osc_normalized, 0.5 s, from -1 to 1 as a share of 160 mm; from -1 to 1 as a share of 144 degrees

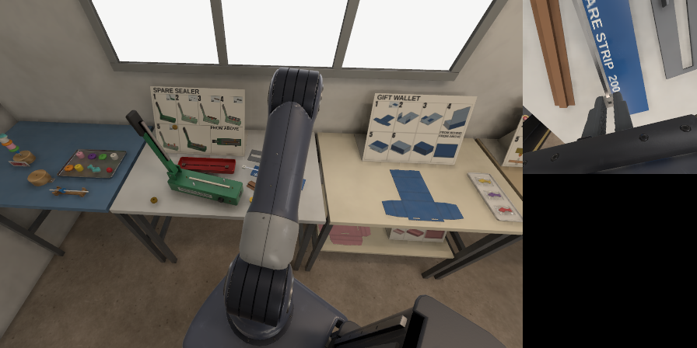R 256 -456 808, 0 -1 -100, 29 -96 1, 13. Base. Camera -14 90 1551, 39 -51 -77, -80 -60 0

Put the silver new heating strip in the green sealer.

[0.460, 0.549, 0.204, 0.001, -0.003, 0.013, 0.89, 0.000, 0.000, 0.000]
